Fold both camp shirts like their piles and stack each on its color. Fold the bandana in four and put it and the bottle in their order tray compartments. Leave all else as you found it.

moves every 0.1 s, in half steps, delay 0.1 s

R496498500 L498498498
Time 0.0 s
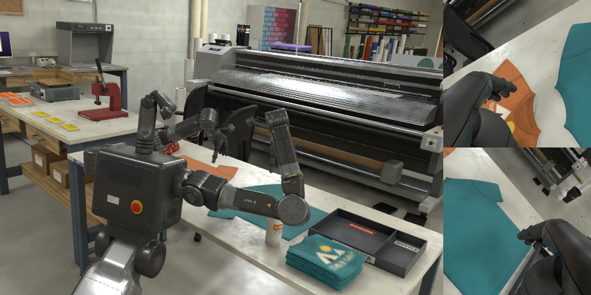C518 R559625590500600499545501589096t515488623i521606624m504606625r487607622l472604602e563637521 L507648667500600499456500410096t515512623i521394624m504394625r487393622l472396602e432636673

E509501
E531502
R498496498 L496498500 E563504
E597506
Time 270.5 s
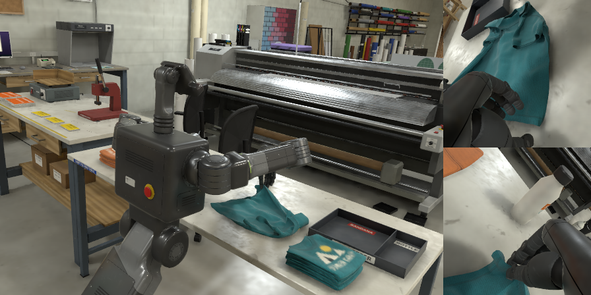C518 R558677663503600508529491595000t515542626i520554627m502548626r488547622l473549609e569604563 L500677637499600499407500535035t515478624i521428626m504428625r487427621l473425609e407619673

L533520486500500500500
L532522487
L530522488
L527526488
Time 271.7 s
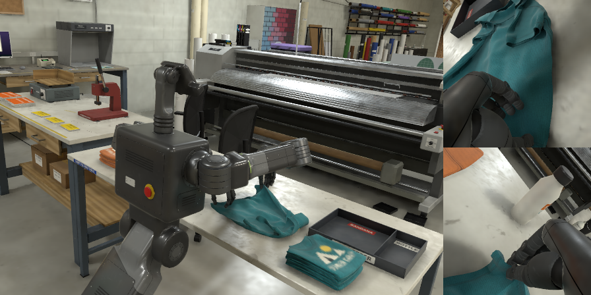C518 R557677663503600508529491595000t515542626i520554627m502548626r488547622l473549609e569604563 L511689634499600499407500536035t515478624i521428626m504428625r487427621l473425609e418627673

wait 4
L499498499
L499502499
L499504499
L500506497
L500506497
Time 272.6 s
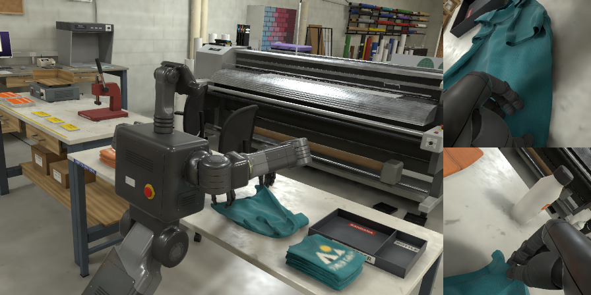C518 R557677663503600508529491595000t515542626i520554627m502548626r488547622l473549609e569604563 L511690634499600499407500536035t515478624i521428626m504428625r487427621l473425609e418627673

L500506497
L499506499
L499506499
R500498497 Lt500499500i500499500
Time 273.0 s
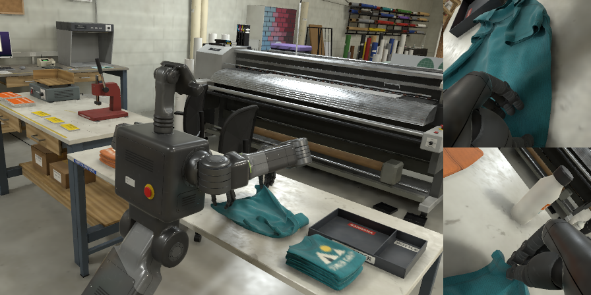C518 R557677663503600509529491595000t515542626i520554627m502548626r488547622l473549609e569604564 L511691634500600499407500536035t515479624i521429626m504428625r487427621l473425609e418627672

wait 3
Li500498500
Li500500499l500501500
L500506497t500495500i500505500m500504500r500505500l500505500
L502504496i500504500
L503504497t500495500m500504500r500505500l500505500
L503504497t500495500i500504500m500504500r500505500l500505500
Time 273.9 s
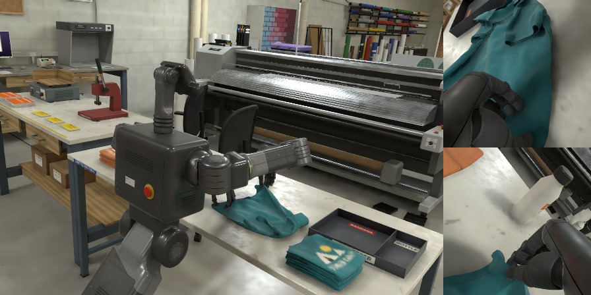C518 R557677663503600508529491595000t515542626i520554627m502548626r488547622l473549609e569604563 L511691633499600499407500536029t515475624i521432625m504432625r487432621l472430609e419627672

L504504496t500495500i500504500m500504500l500505500
L504504496t500495500i500504500m500504500r500505500l500505500
L504504496t500495500i500504500m500504500r500505500l500505500
L504504496t500495500i500504500m500504500r500505500l500505500
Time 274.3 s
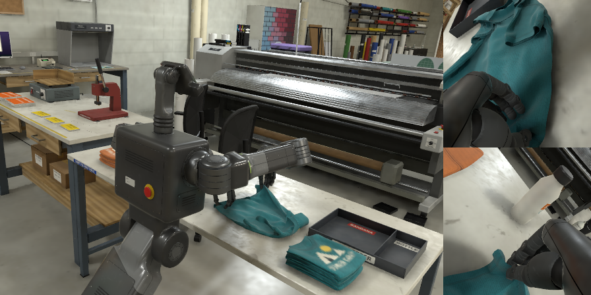C518 R557677663503600508529491595000t515542626i520554627m502548626r488547622l473549609e569604563 L512691633499600499407500536019t515471624i521436625m504437625r487437621l472436609e420628672

Lt500495500i500504500m500504500r500505500l500505500
Lt500495500i500504500m500504500r500505500l500505500
Lt501495500i500504500m500504500r500505500l500505500
Lt501495500i500505500m500504500r500505500l500505500
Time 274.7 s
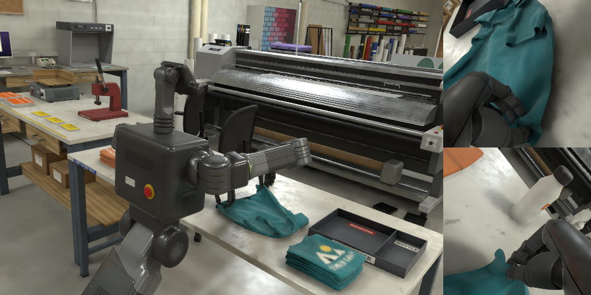C518 R558677663503600508529491595000t515542626i520554627m502548626r488547622l473549609e569604563 L513691633499600499407500536008t514465625i521441625m504442625r487444622l472442609e420628672

Lt500495500i500505500m500504500r500505500l500505500
Lt500495500i500505500m500504500r500505500l500506500
Lt500494500i500505500m500504500r500505500
Lt500493499i500506499m500505500r500504500
